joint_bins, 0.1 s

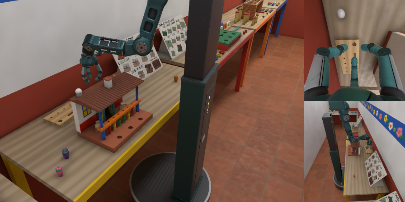R joints -19 10 87 -33 -72 -125, 479 74 146, 1 -1 -100, -84 54 -2, 40, tips 0 -28 152, 24 14 152, -24 14 153. Torso joints 836. Base. Camera -396 1035 774, 39 -76 -53, -89 -46 0

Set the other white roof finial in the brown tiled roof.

136 132 118 128 136 128 68 128 128 128 128 128 128 128 128 128 128 128 128 128
